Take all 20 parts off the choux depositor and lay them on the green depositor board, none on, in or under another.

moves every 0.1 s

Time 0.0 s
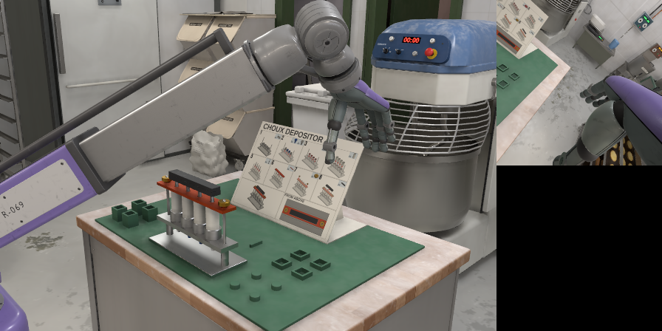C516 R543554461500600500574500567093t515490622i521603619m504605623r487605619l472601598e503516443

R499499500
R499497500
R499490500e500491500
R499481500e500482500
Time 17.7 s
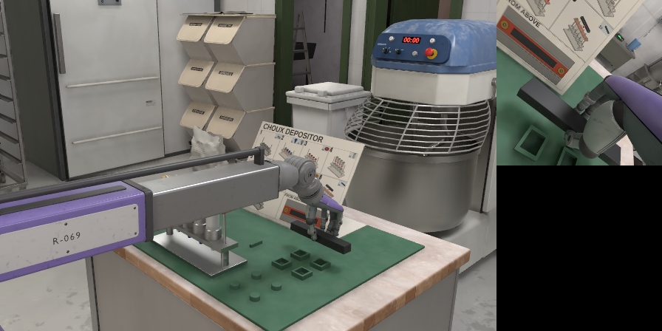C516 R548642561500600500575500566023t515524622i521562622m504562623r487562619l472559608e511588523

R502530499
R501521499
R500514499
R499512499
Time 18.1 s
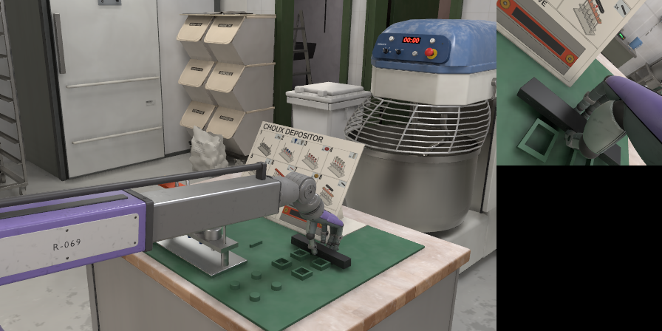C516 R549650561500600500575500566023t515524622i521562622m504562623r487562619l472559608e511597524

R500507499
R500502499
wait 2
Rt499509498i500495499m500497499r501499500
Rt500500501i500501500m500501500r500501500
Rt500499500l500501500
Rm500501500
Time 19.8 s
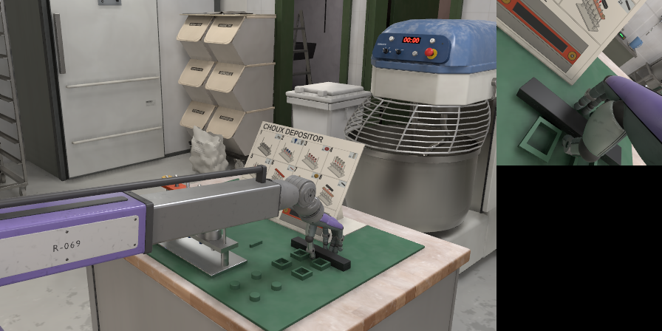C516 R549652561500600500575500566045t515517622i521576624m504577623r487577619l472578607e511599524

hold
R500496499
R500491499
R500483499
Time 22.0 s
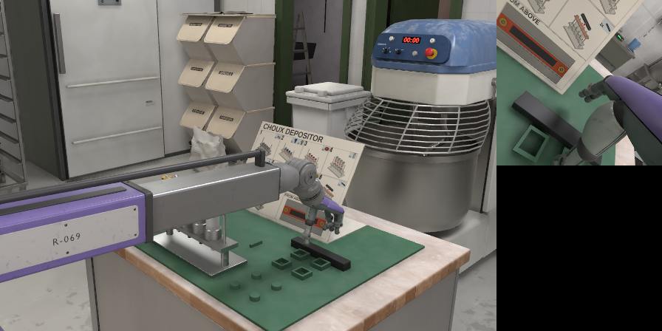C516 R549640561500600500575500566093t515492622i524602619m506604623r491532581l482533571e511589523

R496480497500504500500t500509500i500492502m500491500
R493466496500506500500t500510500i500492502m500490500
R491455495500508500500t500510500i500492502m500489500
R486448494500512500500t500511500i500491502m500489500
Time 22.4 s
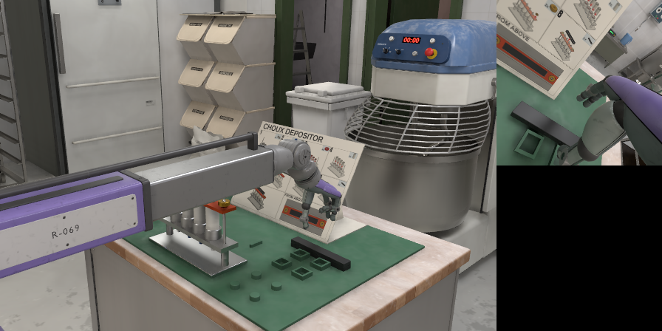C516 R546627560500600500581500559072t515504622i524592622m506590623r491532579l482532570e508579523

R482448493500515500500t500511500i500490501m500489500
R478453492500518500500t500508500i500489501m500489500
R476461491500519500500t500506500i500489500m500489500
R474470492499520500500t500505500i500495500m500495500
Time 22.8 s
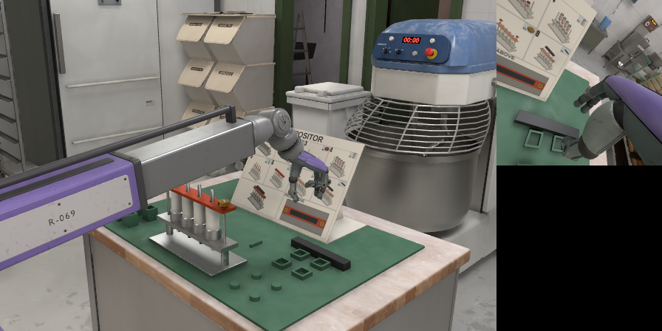C516 R537610557500600501593500537048t515515622i524578623m506576623r491532579l482532570e497563525

R474477492499520500500t500505500i500497500m500496500
R474483492500520500500m500500501
R474487492500520500500t500500499i500496500m500496500r500499498l501500500
R473490492499520501500t500497500i500498500m500499500r500500499
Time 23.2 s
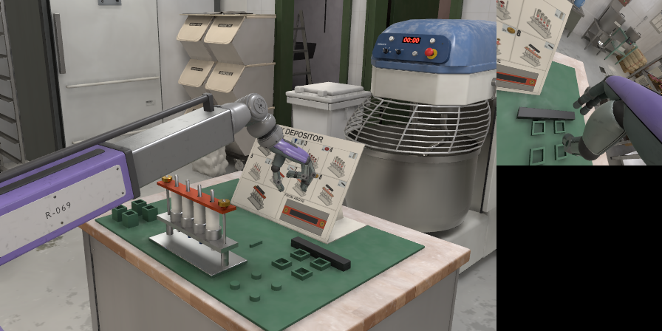C516 R527603555500600501599500511042t515518622i524575623m506574623r491531578l482532570e485557528

R473493492499521501500t499500500i500498500
R473496492499521500500t500503500i500499500l500500501
R473498493499520500500i500497500m500499500
R473499493499520500500t501510498i500494499m500495498r500499497l501500498
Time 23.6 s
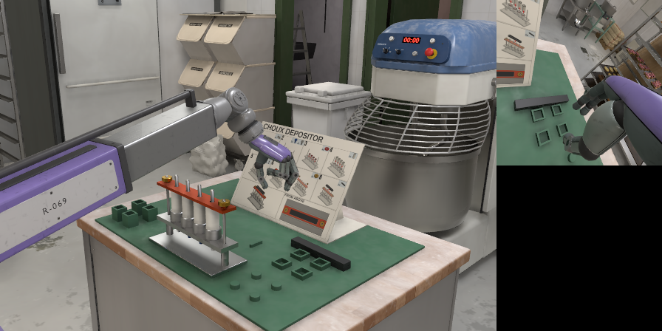C516 R517602552500600500599500483038t515520622i524573623m506573623r491532578l482532570e475556533

R473499493500520501500t500502500i500501500m500501500r500500499l500500501
R474500492500521501500i500502500m500502500
R474500493500521501500m500503501r500500501
R474500493499520500500
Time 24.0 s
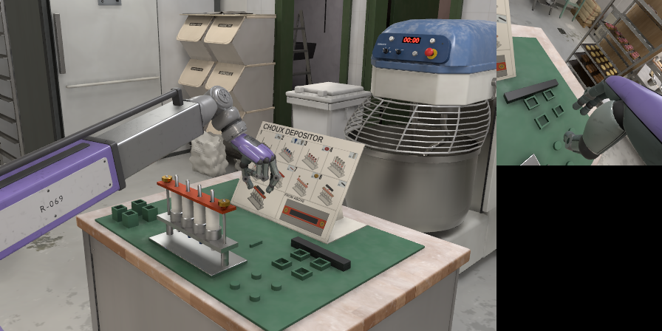C516 R506602550500600501590500456037t515522622i524574623m506574623r491532578l481532571e467555537

R473500493499520500500
R472501492499520501500
R473501492499520501500
R472500492499521501500
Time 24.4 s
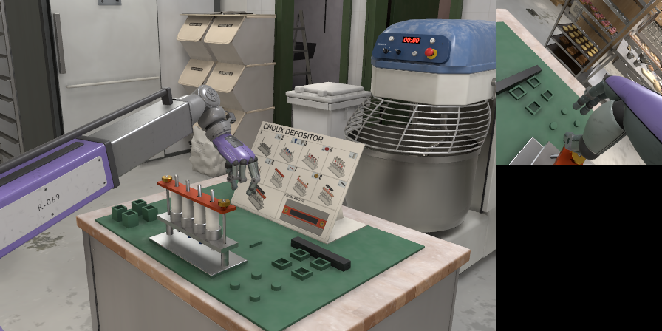C516 R496602548501600500575500434038t515521622i524574623m506574623r491531579l481532571e460556541

R473500492500520501500
R475500493500518501500
R478500494500515501500
R486500496499510501500
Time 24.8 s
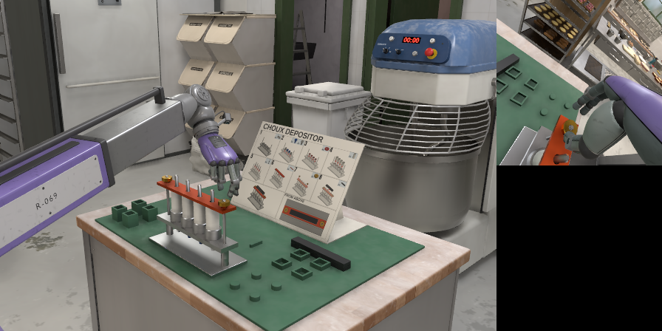C516 R486602546501600501558500418038t515521622i524574623m506574623r491531579l481532571e455556544

hold
hold
hold
R500504497
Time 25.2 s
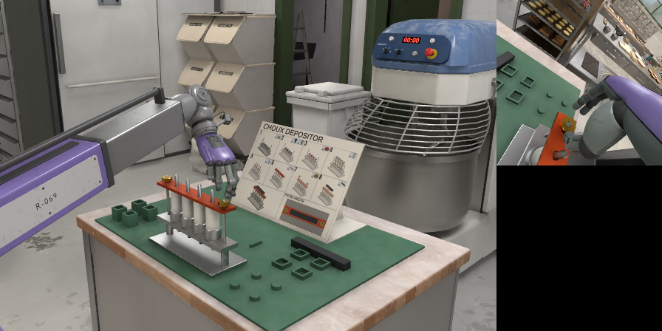C516 R485602546500600500556500417038t515521622i524574623m506574623r491531579l481532571e455556545

R500509496
R500512495
R500512496
R499510497
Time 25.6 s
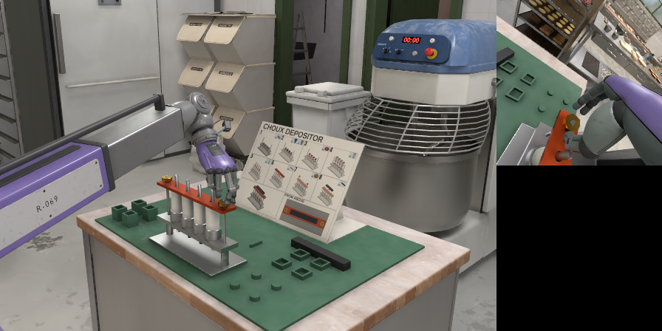C516 R485607545500600500556500417038t515521622i524574623m506574623r491531579l481532571e455560544

R500509498
R500505498
hold
hold
Rt499503500i500497500m500496500
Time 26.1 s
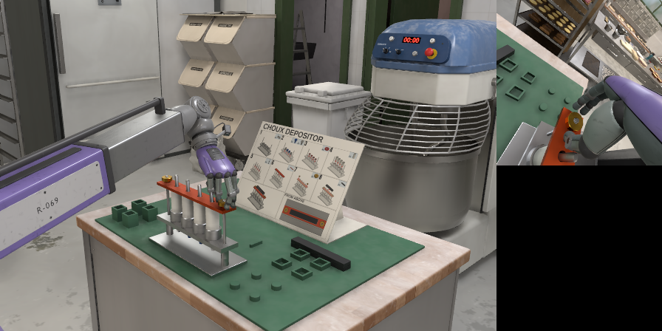C516 R485609544500600500556500417037t515522622i524574623m506574623r491531579l481532571e455562543

Rt500505500i500496500m500495500
Ri500495500m500495500
Rt500504500i500495500m500495500
Rt500501500i500499500m500499500r500500499l501501500
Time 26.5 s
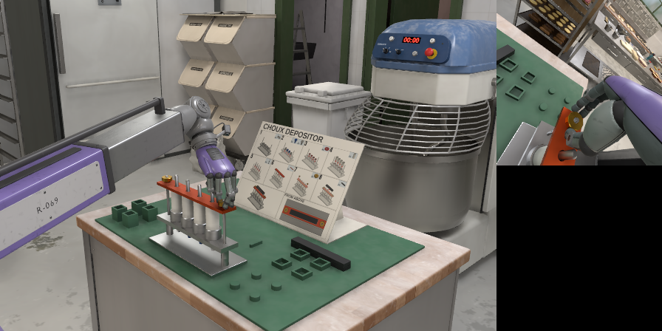C516 R485609545500600500556500417026t515526622i524568623m506568623r491531579l481532571e455562544

Rt500506499i500499500m500498499r500499497l501500498
Rt501512496i499496499m500496498r500499496l502499496
Rt500508498i499498500m500498499r500499496
Ri500498499m500498499r500499496l502500496
Rt501508497i500497499m500497499r500499496l502500496
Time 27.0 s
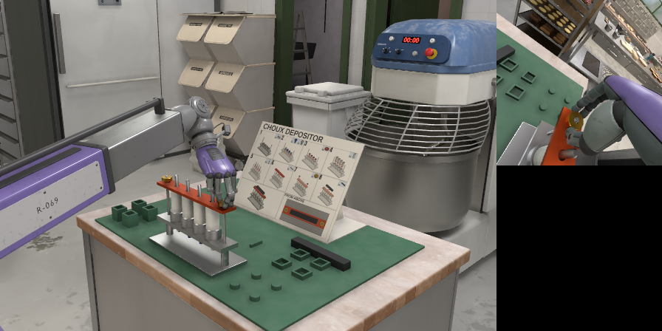C516 R485609545500600500556500417024t515528622i523567623m506567622r491530575l483531566e455562544

Rt501510497i500496499m500496499r500499496l501500496
Rt501512496r500499496l501499496
Rt501514495i499495499m500495498r500499496l500499496
R500499498501496500500t501514496r500499496
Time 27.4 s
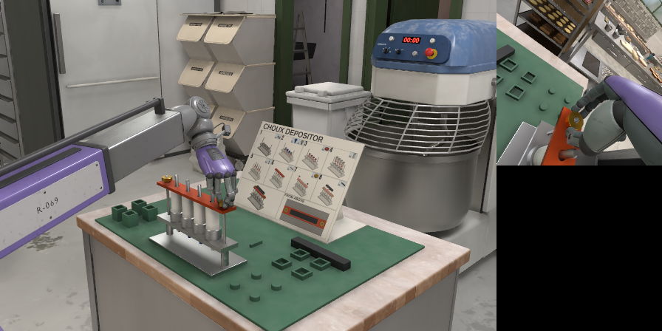C516 R485609545500600500556500417023t515528621i523566622m506566622r492529570l483530560e455562543

R500499498501477500500t501515496i499494499m500494498r500499496l500500498
R500498498501456500500r500500496l501501498
R500499498500444500500r500500496
R500499498500441499500
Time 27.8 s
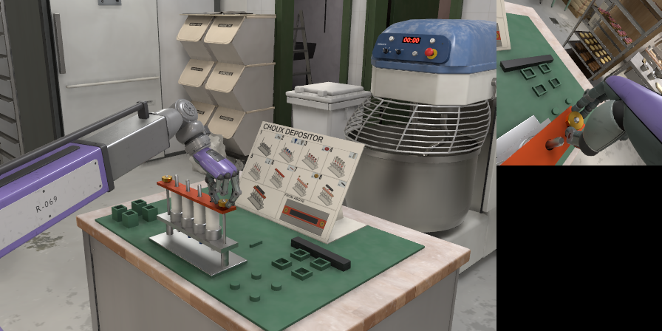C516 R485609545499600500592501461023t516528622i523566623m506566622r492528566l484531557e448562532

R500499498501440499500
R500499498501439500500t500515495r500500497
R500499499501439500500
R500499499502439500500
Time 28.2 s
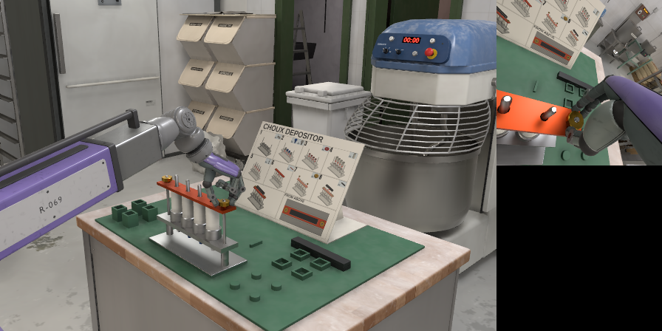C516 R485609544499600498591501541023t516529621i523567623m506566622r492528565l484531556e447562512

R500499498502439500500
R500499498502439500500
R500499499502439500500
R500499499501440501500
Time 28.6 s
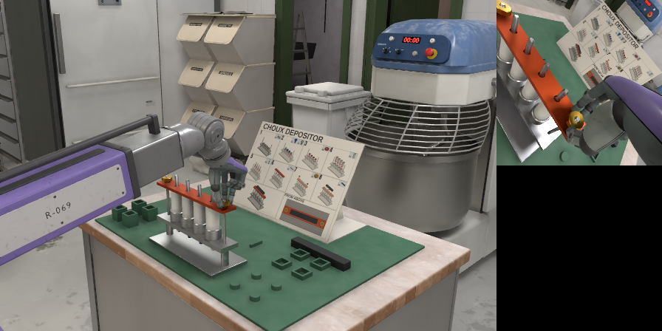C516 R485609544501600499532501595023t515529621i523567623m506567622r492528565l484531556e460562499

R500499499501439501500
R500499499501443501500t501510497i499494499m500494498
R500498499501460501500t500503499i500498499m500498499r500500499l500500501
R499498499501479502500t500499500i500501500m500501500r500500501l500500501
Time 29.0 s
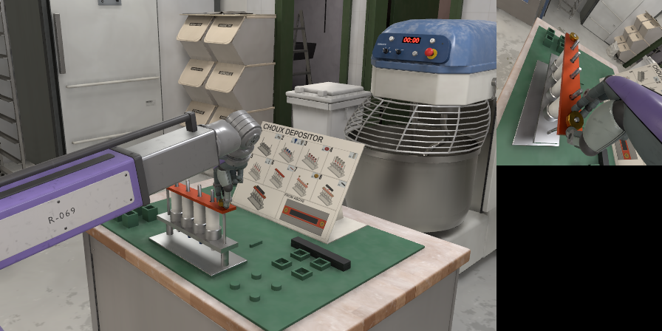C516 R486609544501600500471500596023t515529621i523567623m506567622r492528565l483531556e478562502

R499499499500491502500r499500500l501500500
R499499499500494501500i500501500m500501500r500500499l501500500
R500499499500495500500t500500499i500501500m500501500r500500499
R500499499500500500500t500498500i500503500m500503500
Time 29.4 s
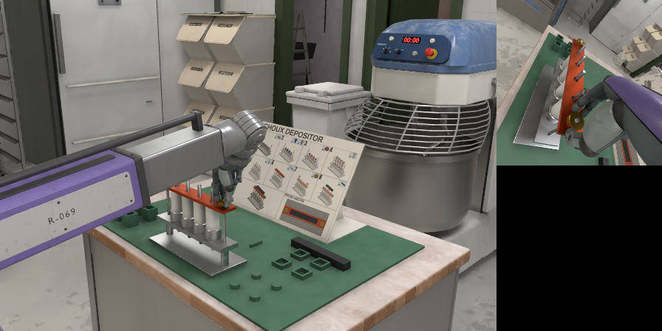C516 R485609544500600500461500592027t515527621i524569623m506569622r492528565l484531556e481562503

R500499499500520500500t500497500m500503500
R500499499500543500500
R499498498500557500500t500497500i500501500r500500503l500500502
R499498498500560500500i500501500m500501500l499500505
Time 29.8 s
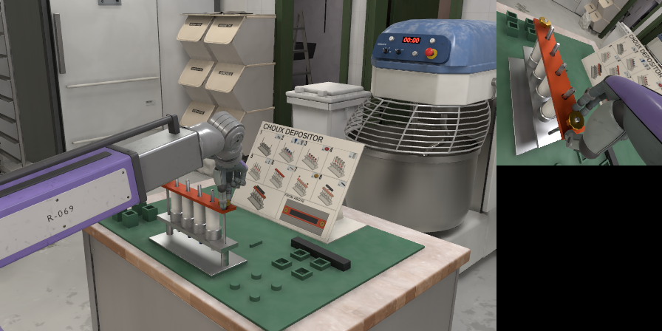C516 R485609544499600499517501599033t515523621i524571623m506572622r492528567l484531557e470562499

R499498499500560499500i500501500r499502506l499501510
R499498499500560499500i500501500r499502506l499500507
R499498500500560498500r500501505l500500503
R500498500500560498500r500501503l500500505
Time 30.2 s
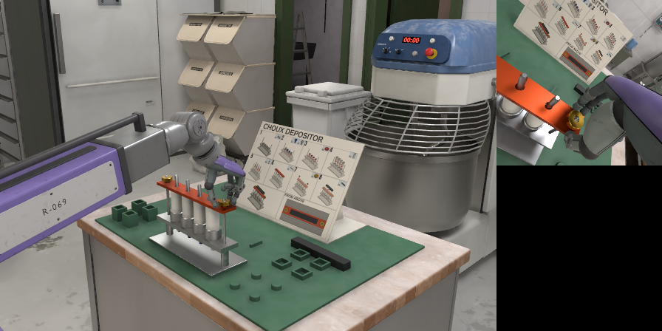C516 R485609544498600500583502556035t515523621i524572623m506573622r492530574l482531565e452562504

R500499500500561498500r500501503
R500499499500561499500r500501503l500501502
R500498500499560499500l500501502
R501498500499560499500m500499500l500501503
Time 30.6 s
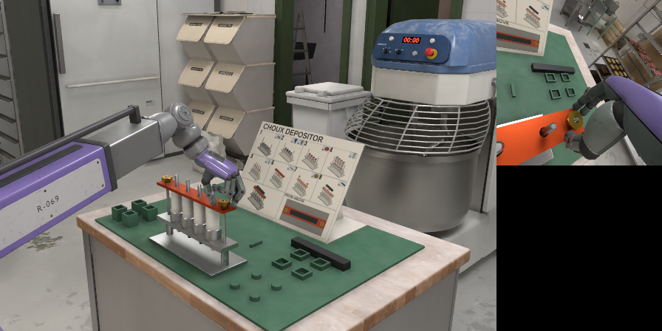C516 R485609544499600501597501478035t515523621i524573623m506573622r492531578l482532569e446562522

R500498500499561499500t500504500i500497500m500496500
R500499499498558500500
R500498499498541500500i500497500m500496500
R501499499499522500500t500503500i500497500m500497500
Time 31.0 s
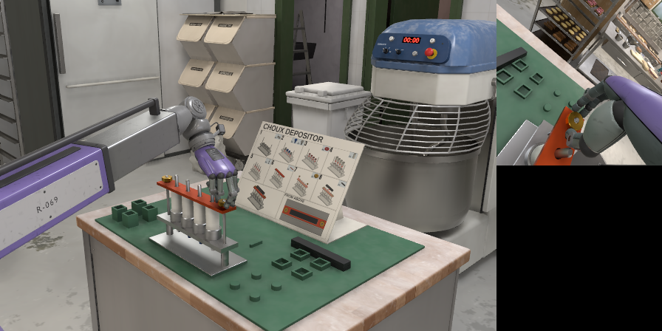C516 R485609545500600501563500423027t515526621i524569623m506568622r492531578l482532570e452562540

R500499498499511500500i500497500
R500499498499504500500t501501500i500501500m500501500
R500499499500482500500t501507498i500499499m500498499r500499497l501500498
R500499499500458501500t502513496i499495499m500495498r500499496l501499496
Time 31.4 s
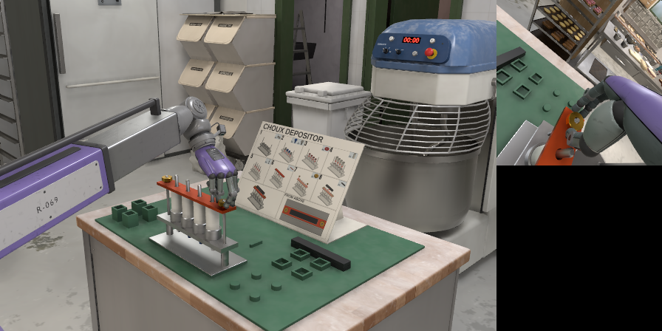C516 R485609545500600500565500424026t515527621i524568623m506567622r492531578l482532570e453562541

R500499498500444500500t502515496i499494499m500493498r500499496l502499496
R500499498501440500500i499494499m500493498r500499496l502499496
R500498498501440499500t500514496r500499496l502500496
R500498498501439499500r500499496l501499496
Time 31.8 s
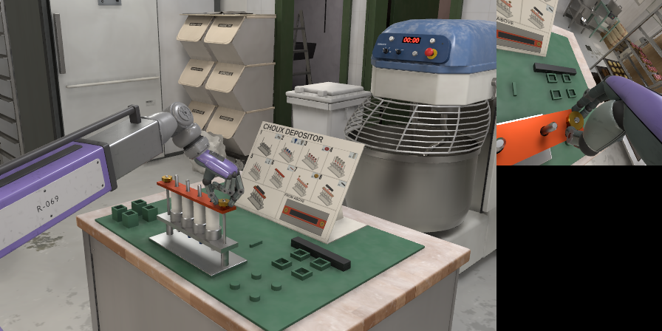C516 R485609545499600499600501501023t516529621i523567622m506566622r492530573l484531563e446562522

R500499498501439499500t499513496r500499496l501499496
R500499498502439500500m499493498r500499496l500500497
R500499498502440500500r500499496
R501499498502440500500r500499496l500501498
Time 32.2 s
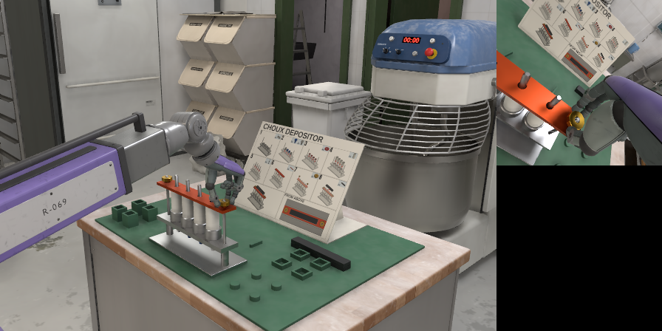C516 R485609544500600499567501574022t515530621i523567622m505567622r492528568l483530559e452562504

R501499498502440500500
R501499499501439500500m501492497r500500497l500501498
R500499499501439501500
R500499499501442501500t499509497i500495499m500494498
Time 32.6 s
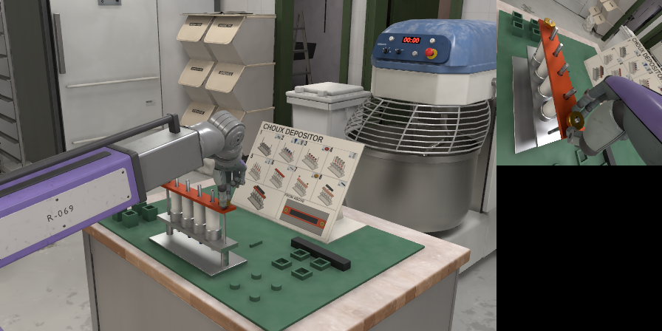C516 R485609544501600499492501600022t515529621i523567622m506567622r492528566l483531557e470562499

R500498499502459501500t500503499i500499500m499498500r500500501l500500501
R500498499501479501500t501500500i500501500m499500500
R500498499500491501500m500501500
R500499499500495501500t500500499i500501500m500501500
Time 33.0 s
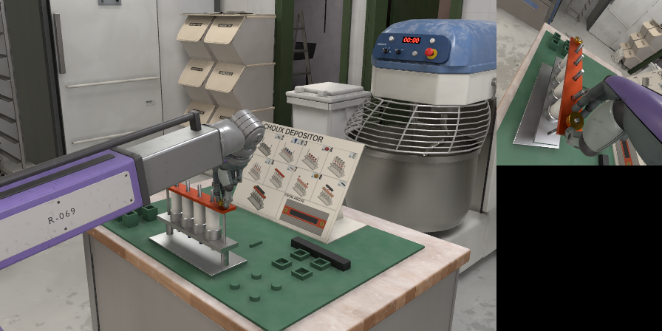C516 R485609545500600500464500593025t516527621i523568622m505568623r492528567l483531558e480562503

R500499499500496501500t499500500i500502500m500502500
R500499498500500500500t499498500i500503500m500504500
R500499499500520500500t499498500
R499499499500543500500i499500500m500502500
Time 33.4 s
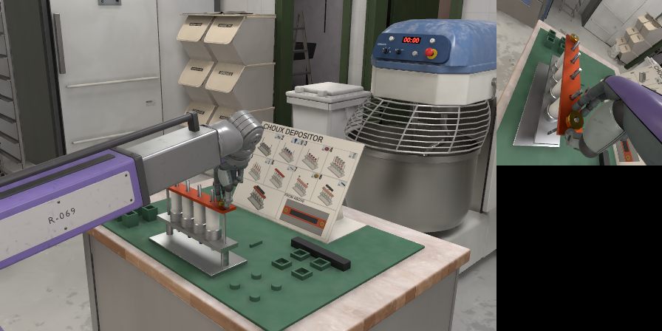C516 R486609545499600500478500597031t515525621i523571622m505571623r492528567l483531558e479562502

R499499498500558500500t500497500i500500501m500501500r500500503l500500505
R499498498500561499500i500501500m501501500r500500505l500500508
R499498499500562499500i501502500r499502508l499501506
R499498500500562499500m501501500l500500503
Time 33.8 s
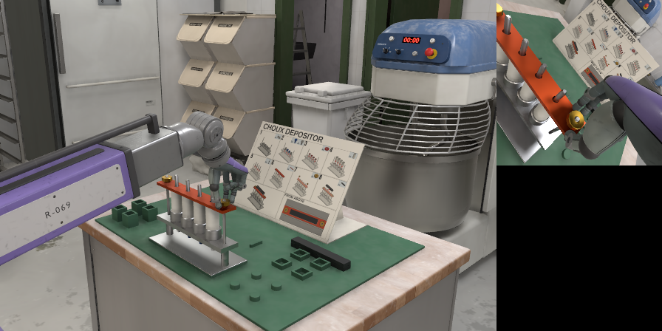C516 R485609544498600499556502583034t515523621i524572623m506572623r492529574l482531565e460562500

R499498500500562498500t500499501r499502504l500501502
R500498500500562498500r500502503l500501506
R500498500500562498500
R501499499499563499500
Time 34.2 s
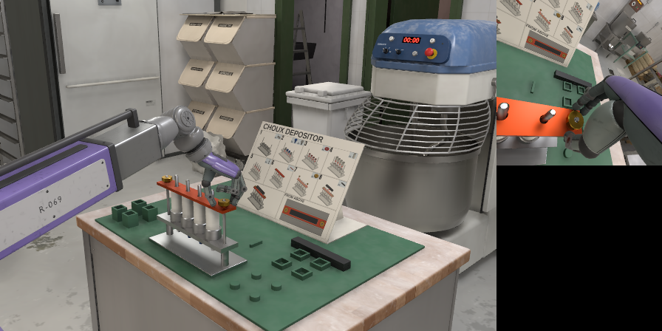C516 R485609544498600500597502524035t515522622i524572623m506573623r491531578l482532569e447562513

R501499499499562499500
R500498499499562499500t500502500m500499500
R500498500499562499500t500506500i500496500m500495500
R500498499498558500500
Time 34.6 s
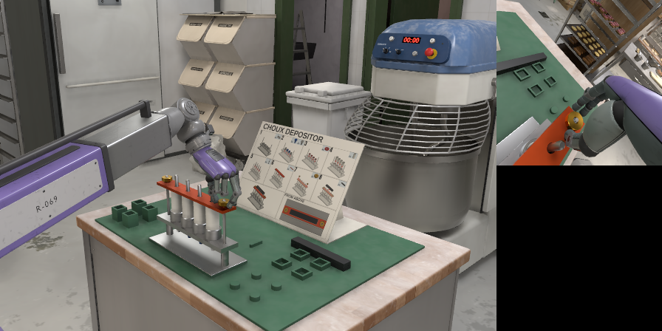C516 R485609544500600502577501436030t515526622i524570623m506570623r491532578l482532570e449562534

R500499499498539500500t500505500m500495500
Rt500501499i499500500m499500500
Rt501506498i500499500m500499499r500499499l501500500
Rt501511496i499496499m500496498r500499496l501499497
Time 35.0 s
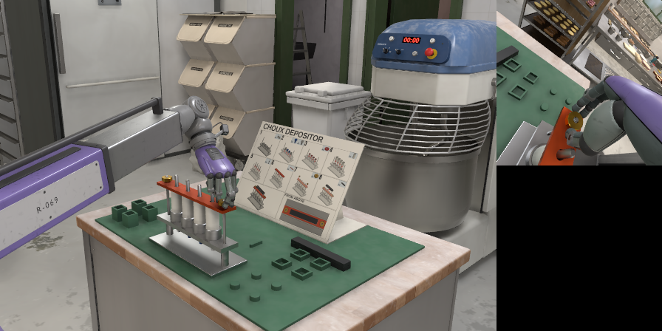C516 R485609545500600500559500419026t515527622i523568623m506567622r492531578l482532570e454562542

Rt502516495i499494499m500493498l501499496
R501499499500488500500t502516495i499494499r500499496l501499496
R501498498500467500500r500499496l502499496
R500498498501449500500i500494499r500499496l502500496
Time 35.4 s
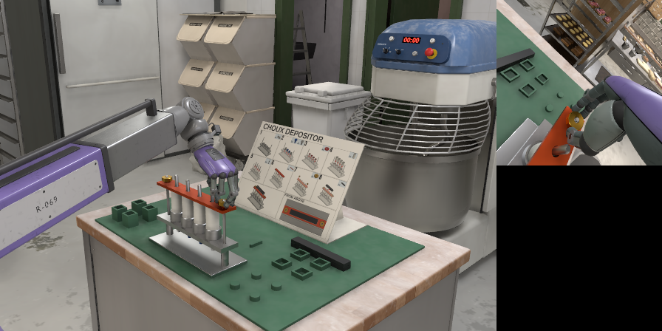C516 R485609545499600500579500438023t515529621i523567623m506566622r492530573l484530564e451562539

R500499498501442500500m500495498r500499496l501500496
R500499498501440500500r500499496l500500497
R500499499501440499500r500499496l500500497
R501498499501440499500t500515495r500499496l500500497
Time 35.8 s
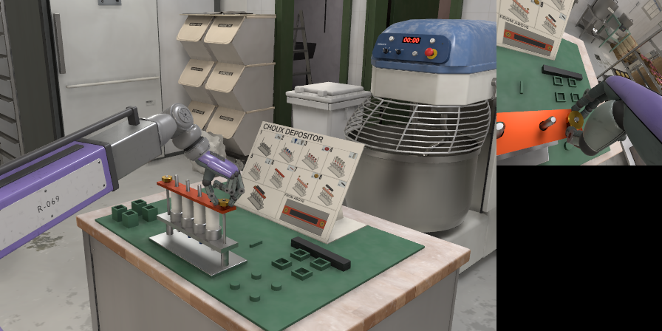C516 R485609544499600499599501514022t516529621i524567623m506566622r492529569l483531559e446562518

R500498499502441500500r500499496
R500499499502441500500r500500496l500500498
R500499499502441500500
R500499499502440500500
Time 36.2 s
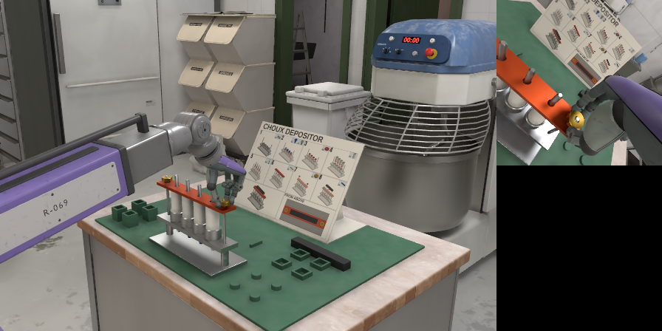C516 R485609544500600499567501575022t515530621i524568623m506566622r492528565l483531557e454562502

R500499499502440501500t501514496m500493498r500500497
R500498499501440501500
R500498500501440501500
R500498500501451501500t501507498i499497499m500496499r500500499
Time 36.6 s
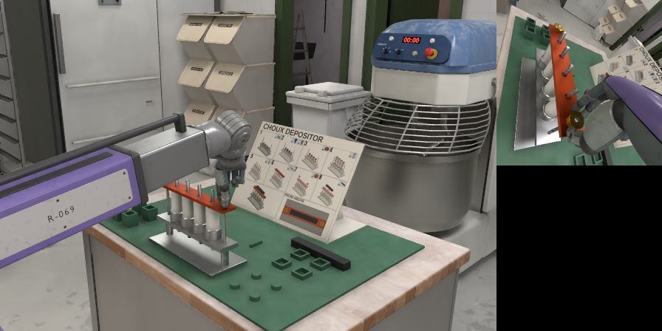C516 R485609544501600499491501600022t514530622i524567623m506566622r492528564l483531556e473562500

R500498499501471501500t500500499i500501500m500501500r500500501
R499498499501487501500
R499499499500494501500t499500500i500501500
R499499499500495501500i500501500m500501500
